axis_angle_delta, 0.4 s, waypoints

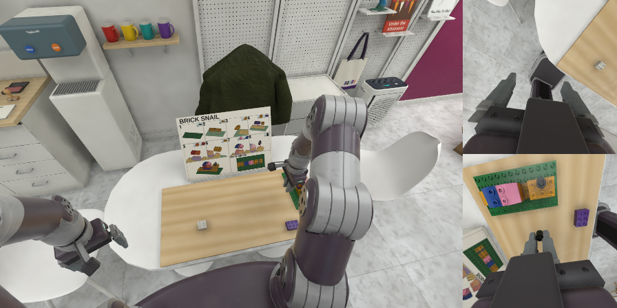R 400 -357 112, 0 0 -100, -100 5 0, 15. L 266 262 238, 0 0 -100, 34 -94 0, 94. Base. Camera 18 -21 820, 64 -17 -75, -25 -97 0

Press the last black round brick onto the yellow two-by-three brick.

right position: -2.0 -6.0 -0.8; rotation: -0.96 0.12 -0.26 6.9; gripper: 0.9
left position: 0.0 0.0 0.0; rotation: 1.00 0.06 -0.06 0.1
base: 0.0 0.0 0.0
